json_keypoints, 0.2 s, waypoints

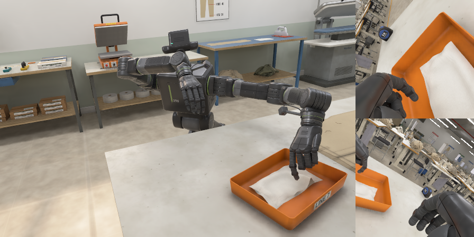R 530 258 1052, 25 27 -93, 76 54 36, 36, tips 15 21 124, 21 72 126, 4 73 125, -13 74 121, -28 75 109. L 614 627 919, 11 24 -96, -92 39 -1, 61, tips 15 13 123, 21 -84 125, 6 -43 74, -10 -40 66, -22 -39 60. Camera 1380 584 1407, -83 -41 -39, -42 91 -6
{"right": {"points": [500.4, 226.1, 1163.4, 509.0, 243.0, 1041.6, 552.0, 273.1, 1061.8], "thumb": [14.9, 21.3, 124.1], "index": [21.3, 72.4, 125.6], "middle": [4.1, 72.8, 125.1], "ring": [-12.8, 73.5, 121.2], "little": [-28.1, 75.0, 109.3]}, "left": {"points": [600.8, 599.0, 1035.0, 576.8, 643.1, 918.7, 651.7, 611.7, 919.7], "thumb": [14.6, 12.5, 122.8], "index": [20.9, -84.0, 125.4], "middle": [6.2, -43.3, 74.2], "ring": [-10.2, -39.8, 66.4], "little": [-22.3, -38.6, 59.6]}}

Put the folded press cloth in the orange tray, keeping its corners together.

{"right": {"points": [500.0, 226.3, 1164.0, 508.5, 243.1, 1042.1, 551.7, 273.4, 1062.5], "thumb": [14.9, 20.3, 123.7], "index": [21.1, 73.2, 124.8], "middle": [4.1, 72.9, 125.1], "little": [-28.0, 75.1, 109.3]}, "left": {"points": [594.5, 597.3, 1012.2, 579.5, 646.3, 896.4, 650.0, 606.8, 898.8], "thumb": [14.7, 12.7, 123.1], "index": [20.9, -84.2, 125.4], "middle": [6.2, -43.3, 74.1], "ring": [-10.3, -39.8, 66.4], "little": [-21.8, -38.8, 59.9]}}
